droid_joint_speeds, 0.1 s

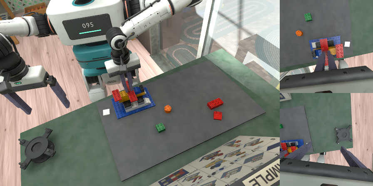R joints 121 29 -103 82 -64 96 -129, 493 -155 237, 0 0 -100, 0 -100 0, 128. L joints 124 35 -115 119 113 -74 87, 367 129 121, 0 0 -100, 22 -98 0, 12. Torso joints 349. Base. Camera 896 176 718, -64 0 -77, 13 99 -10

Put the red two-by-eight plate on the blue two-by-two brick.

[0.01, 0.01, 0.00, 0.03, 0.00, 0.00, 0.01, 0.00, 0.10, 0.02, 0.10, -0.03, 0.14, -0.13, -0.03, 0.91, -0.001, 0.000, 0.000, 0.00]
